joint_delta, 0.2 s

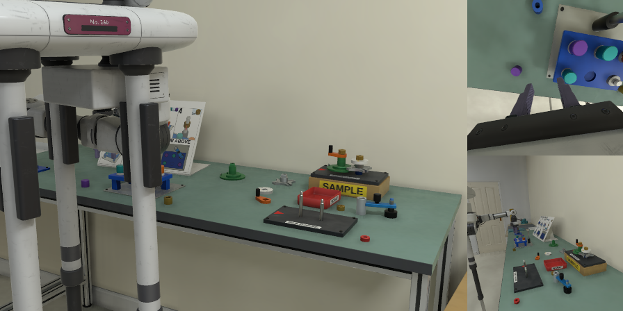R joints -114 94 83 96 85 97 163, 458 483 120, 0 0 -100, 57 -82 1, 46. Torso joints 639. Base. Camera -543 -990 500, 73 65 -21, 67 -75 1

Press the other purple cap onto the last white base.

R504501506433507499519500 B500500500
